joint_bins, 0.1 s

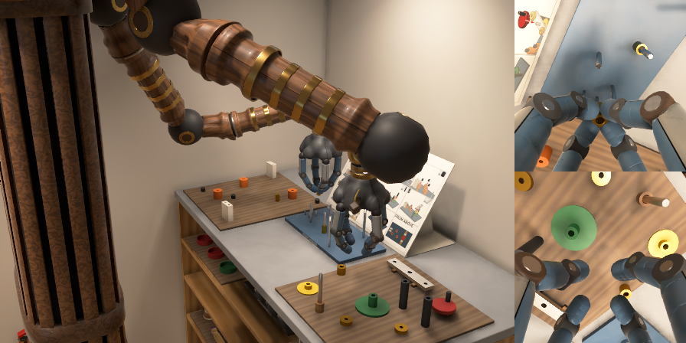R joints 59 69 -114 115 60 -79 -27, 541 -236 161, 0 0 -100, 0 100 0, 40, tips 0 -30 179, 30 0 179, 0 30 179, -30 0 179. L joints 28 29 -51 88 23 -106 99, 684 165 132, -1 1 -100, -29 -96 0, 8, tips 0 14 177, 14 0 177, 0 -14 177, -13 0 177. Torso joints 603. Base. Camera -222 -1219 826, 42 83 -36, 89 -45 -1

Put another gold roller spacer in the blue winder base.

128 128 128 128 128 128 128 51 128 128 128 128 128 128 128 128 128 128 128 128 121 131 130 122 129 131 132 0 128 128 128 128 128 128 128 128 128 128 128 128 128 128 128 128
